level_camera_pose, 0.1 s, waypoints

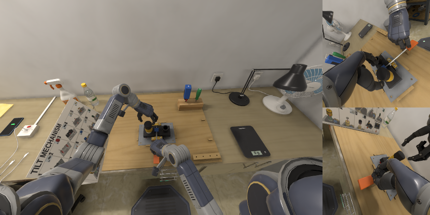R -24 667 220, -2 100 1, -69 -2 72, 0, tips 17 50 120, 25 58 125, 6 51 122, -10 42 58, -22 41 52. L -83 583 381, -1 100 -1, -99 -1 14, 58, tips 15 -10 124, 24 -84 126, 6 -84 125, -10 -40 66, -21 -39 59. Base. Head -4 50. Camera 759, 0 77 64, 100 0 0
R494667305498600501431498572000t500500500i500500500m500500500r500500500l500500500 L479646345499600499401499514058t500500500i500500500m500500500r500500500l500500500 B500500500 E500500

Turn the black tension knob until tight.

R494667302499600501414498551048t498465505i499521500m501527504r500499508l501499505 L479646345499600499401499514059r500500498l500500499 E502500
